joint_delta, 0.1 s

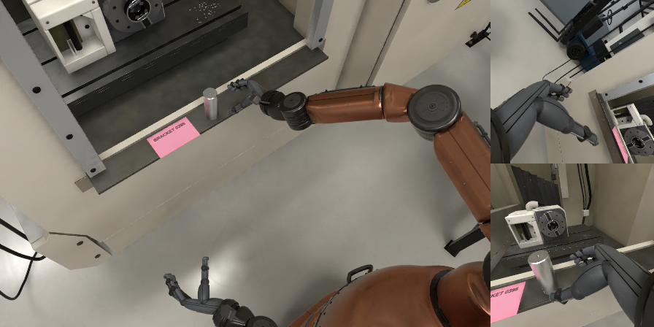R joints 20 77 37 70 24 -26 -15, 743 -65 365, 48 65 -59, 80 -60 0, 70, tips 13 -2 104, 18 80 106, 3 81 105, -10 81 102. L joints 73 76 33 137 -32 -88 50, 433 278 350, 96 -28 5, -28 -86 42, 81, tips 13 10 103, 18 -89 104, 3 -89 105, -11 -90 102. Torso joints 62. Camera 200 309 1264, 36 -28 -89, -59 -81 2

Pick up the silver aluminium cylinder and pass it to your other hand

R487513496477505504498491t500505500i500496500m500495500r500495500 L500500500499500501500500
